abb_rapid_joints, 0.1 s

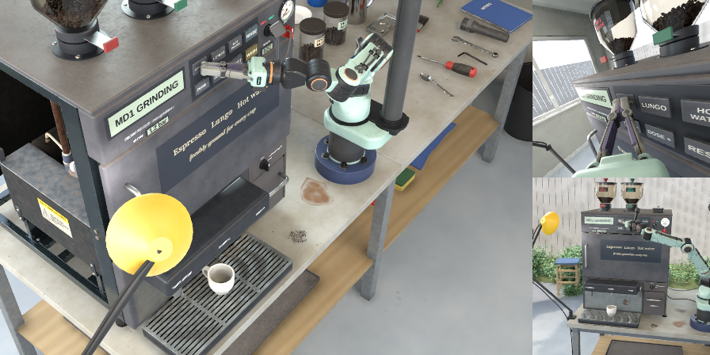R joints -48 38 -47 53 56 21 7, 517 1 612, 67 -74 10, -74 -67 0, 0. Camera 1300 768 1398, -56 -45 -70, -63 77 1
MoveAbsJ [-47.6,37.6,-47.2,52.7,56.2,21.3,7.1], vmax, fine, tool0;
g_MoveTo 0.0;

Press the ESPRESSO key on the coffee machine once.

MoveAbsJ [-47.4,38.0,-47.3,52.0,56.4,21.9,6.9], vmax, fine, tool0;
